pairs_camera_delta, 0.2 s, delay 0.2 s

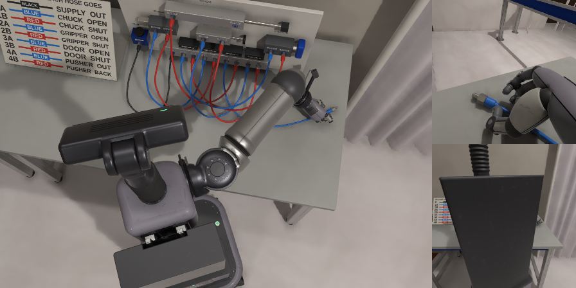R 382 -114 1581, 56 -4 83, 46 84 -28, 13, tips 14 21 91, 14 58 92, 5 36 62, -8 34 55. Base. Camera 2281, -2 -30 -95

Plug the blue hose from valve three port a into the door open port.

position x=+10 y=-4 z=+9 rotation rx=+0.0 ry=-0.1 rz=+0.0 grip=-1 thumb thumb_x=+0 thumb_y=+0 thumb_z=+0 index index_x=-1 index_y=+0 index_z=+0 middle middle_x=+0 middle_y=+0 middle_z=+0 ring ring_x=+0 ring_y=+0 ring_z=+0 | base forward=+0 left=+0 turn_left=+0.0
